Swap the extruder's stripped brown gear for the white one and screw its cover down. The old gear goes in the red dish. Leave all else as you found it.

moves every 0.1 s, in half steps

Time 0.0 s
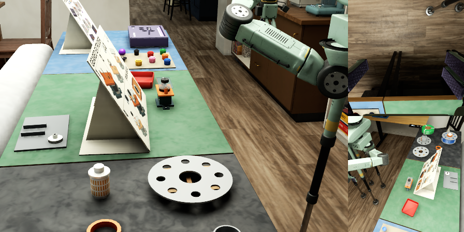C525 R596599657500600500510500400120e553567583

hold
B502498500
B506493500
B511486500
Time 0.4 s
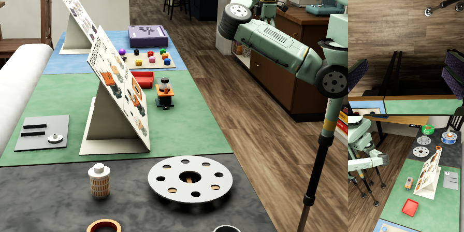C525 R594598659500600500510500400120e552567584

B516478500
B521472500
B526468500
B529465500
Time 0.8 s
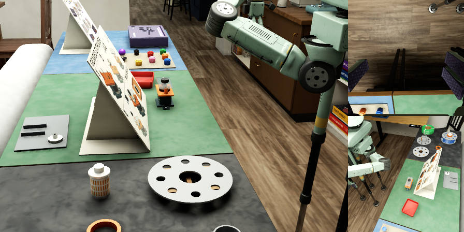C525 R584599670500600500510500400120e542567595

B531461500
B531459500
B531460500
B530462501
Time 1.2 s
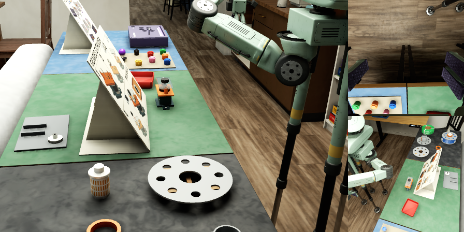C525 R570599685500600500510500400120e527567610

B529464501
B525468500
B522472500
B517479500
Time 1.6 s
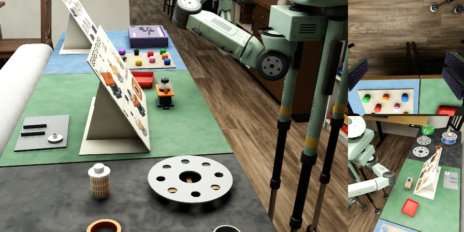C525 R556599699500600500510500400120e515567623

B512485500
B506492500
hold
hold
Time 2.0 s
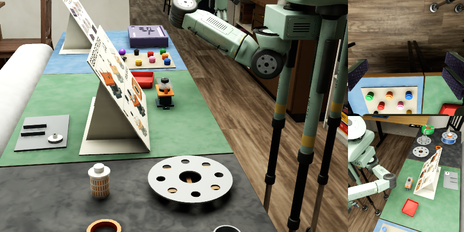C525 R554599701500600500510500400120e511567627

hold
hold
hold
R490500480500504500460
R481498457500508500460
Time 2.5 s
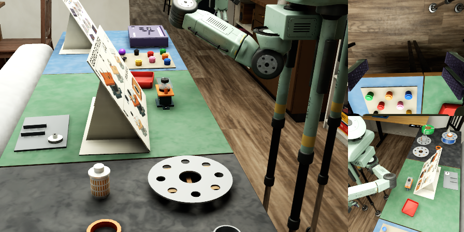C525 R553599700500600500509500400119e510567626

R468496432500512500460
R460496413500514500460e471490405
R455498404499516498460e473490394
R453498401497516500460e476502394
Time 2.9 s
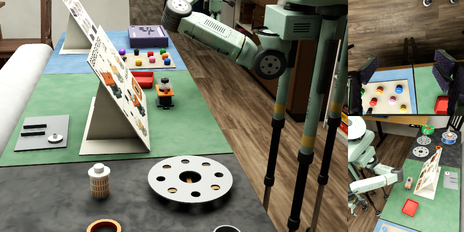C525 R545598683500600501499501400089e504566607

R453498401497518500460e485498387
R454498402500518500462e494498386
R455496400500516500500e504494379
R453498401497516500500e509502383
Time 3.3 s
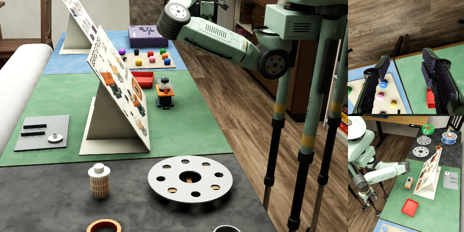C525 R535598661500600502486501401052e502567582

R453498401497518500500e522498383
R453498401497518500500e532496381
R452498399497516500500e541498382
R454498402497516500500e548500389
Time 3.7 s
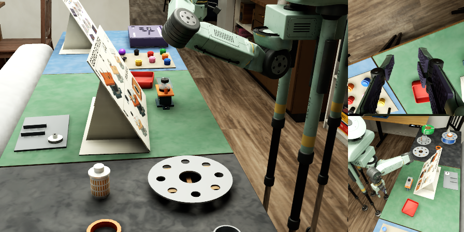C525 R525597640500600501474501403042e508567557

R453498401498518501500e558500392
R456498401498518501500e571490397
R456500401497516500500e574494405
R455502404497516500500e572500416
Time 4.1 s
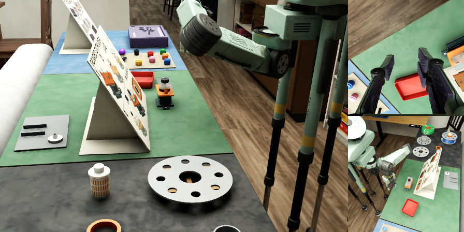C525 R515597619500600500462500408042e522567534

R453502404500516500500e575502426
R453502401500518500500e574504435
R452502399498518501500e572504443
R453504401498516501500e564510452
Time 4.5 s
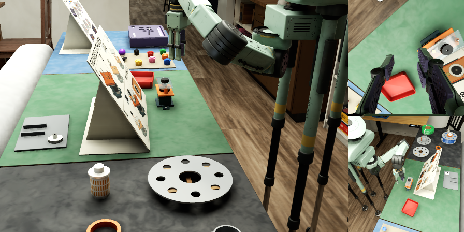C525 R505598598500600501450501413042e538568519

R455508404498516501500e561504461
R456512408498516501500e548510470
R466514433498512501500
R477518455498508501500
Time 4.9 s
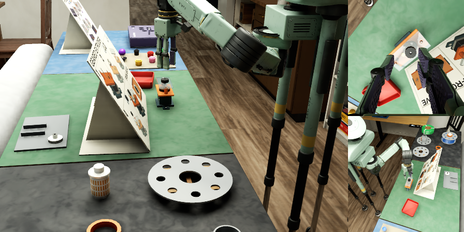C525 R497599580500600501442501419042e548572512

R489512478
hold
hold
hold
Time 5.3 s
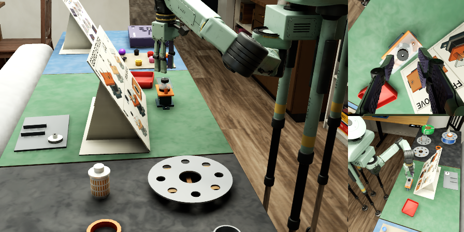C525 R495601576500600500440500420042e549574511

R497512507500506500500
R497526510500510500500e501496502
R497538512500512500500e508486501
R499540513500512500500e503496500
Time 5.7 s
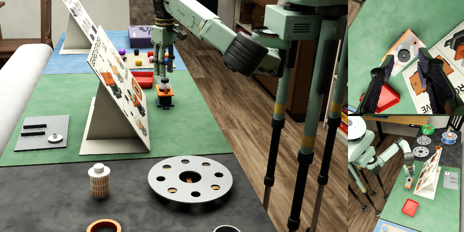C525 R495606578500600500435500424042e549573511

R499534508500508500500
R498524501500502500475
R500512500
R500506500
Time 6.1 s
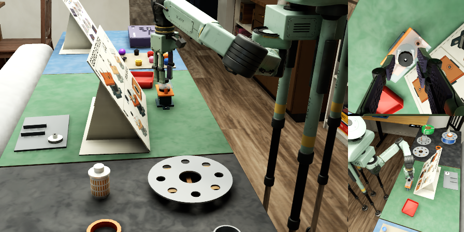C525 R495612579500600500433500426039e549575511

hold
hold
hold
R499502498500450500500
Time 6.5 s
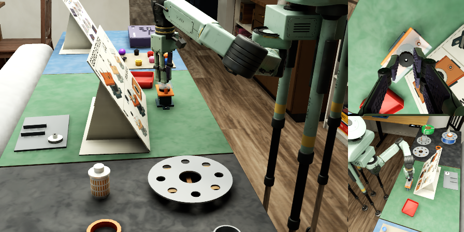C525 R495612579500600500432500426025e549575511

R499502498500402500500e526452506
R499502498498382501500
R499502498498380501490e521458509
R499502498500378500500e512478506
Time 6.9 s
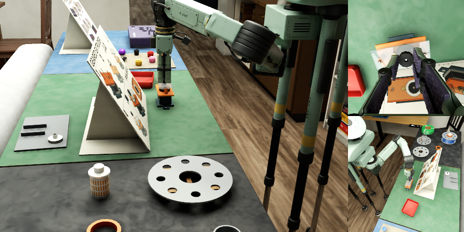C525 R495612579500600500506500400025e554565512

R502502499499380498500e503494500
R502502499499382498500e501496502
R502502499499382498500e504492502
R500502500499380498500e500498500
